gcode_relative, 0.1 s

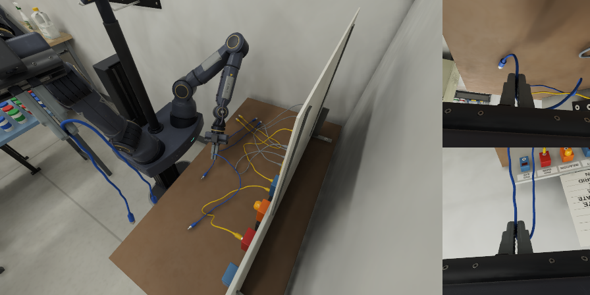R 439 -419 1465, 66 -10 -74, 16 99 0, 3. L 358 4 874, 19 -66 -73, 96 28 -1, 3. Base. Camera 753 -469 1652, -39 53 -76, 85 53 -6

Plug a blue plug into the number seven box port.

T1 G91 G1 X0.0 Y0.0 Z0.0 A0.0 B0.0 C0.0 S0.0
T2 G91 G1 X-1.4 Y10.2 Z-7.2 A0.7 B0.1 C-0.3 S0.0
